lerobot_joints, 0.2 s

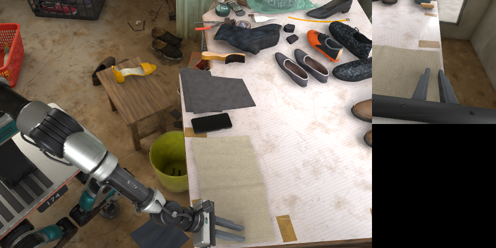R joints 83 88 11 44 -97 -18 68, 288 -804 588, 52 -62 -59, -77 -64 0, 22. Torso joints 42. Camera -86 -900 1652, 44 38 -81, 65 -76 1
{"j1.pos": 83.0, "j2.pos": 87.6, "j3.pos": 11.2, "j4.pos": 44.4, "j5.pos": -96.9, "j6.pos": -18.0, "j7.pos": 67.6, "grip.pos": 17, "t1.pos": 41.5}

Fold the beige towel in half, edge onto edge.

{"j1.pos": 81.8, "j2.pos": 89.3, "j3.pos": 7.9, "j4.pos": 40.3, "j5.pos": -99.5, "j6.pos": -19.9, "j7.pos": 73.6, "grip.pos": 17, "t1.pos": 41.5}
